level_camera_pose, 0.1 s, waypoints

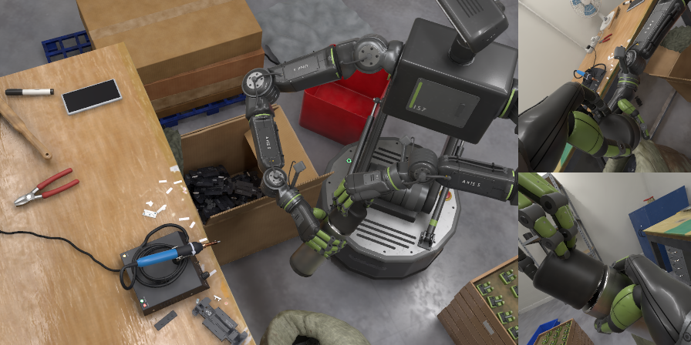R 296 1532 692, 93 32 -21, -12 -28 -95, 53, tips 3 5 123, 20 74 125, 4 73 126, -12 77 122, -26 98 105. L 299 1431 729, -20 96 -19, 98 19 -9, 53, tips 28 2 125, 21 -66 126, 4 -65 125, -12 -58 122, -27 -60 109. Camera 2335, 5 87 49, 100 -5 0
R574883423593532479488472405053t500500500i500500500m500500500r500500500l500500500 L575858432480596481598519491053t500500500i500500500m500500500r500500500l500500500

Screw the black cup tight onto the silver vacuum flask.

R574880424594534501509478403037t512533499i500484497m501489496r500496499l499496502 L576860431479596480587509451038t491458498i499522492m501511496r500499500
